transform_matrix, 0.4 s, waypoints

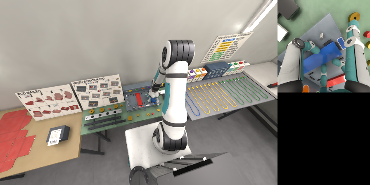R 471 -95 49, 2 2 -100, 2 100 2, 47, tips 0 -31 132, 97 -31 142, 18 26 134, -19 26 133, -110 -37 131. Base. Head -14 54. Camera 13 168 872, 56 -14 -81, -25 -97 0
matrix: -1.000 0.016 0.016 0.471 0.016 1.000 0.023 -0.095 -0.015 0.023 -1.000 0.049; gripper: 0.047; thumb: 0.000 -0.031 0.132; index: 0.097 -0.031 0.142; middle: 0.018 0.026 0.134; ring: -0.019 0.026 0.133; little: -0.110 -0.037 0.131
base: 0.000 0.000 0.000
head: -0.250 0.950

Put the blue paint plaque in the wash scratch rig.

matrix: -1.000 0.017 0.015 0.472 0.018 1.000 0.024 -0.095 -0.015 0.025 -1.000 0.050; gripper: 0.048; thumb: 0.000 -0.032 0.133; index: 0.098 -0.031 0.142; middle: 0.019 0.027 0.135; ring: -0.019 0.026 0.135
